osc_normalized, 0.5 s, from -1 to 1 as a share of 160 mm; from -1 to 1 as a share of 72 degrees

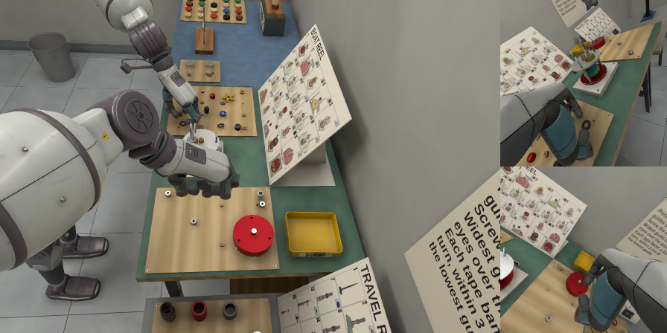R 623 -235 168, 0 0 -100, 100 -1 0, 12, tips 24 35 133, 26 81 135, 9 54 93. L 541 153 12, -1 0 -100, -82 58 1, 15, tips 24 -33 134, 26 -83 135, 9 -54 93. Base. Camera 643 -603 728, 11 62 -78, 99 -7 8

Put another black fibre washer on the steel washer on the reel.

[0.000, 0.000, 0.000, 0.000, 0.000, 0.000, 0.79, 0.000, 0.000, 0.000, 0.000, 0.000, 0.000, 0.000, 0.000, 0.000, 0.005, -0.001, -0.101, 0.005, -0.002, 0.007, 0.76, -0.001, -0.014, -0.002, 0.001, 0.007, -0.001, 0.000, 0.000, 0.000, 0.000, 0.000, 0.000]
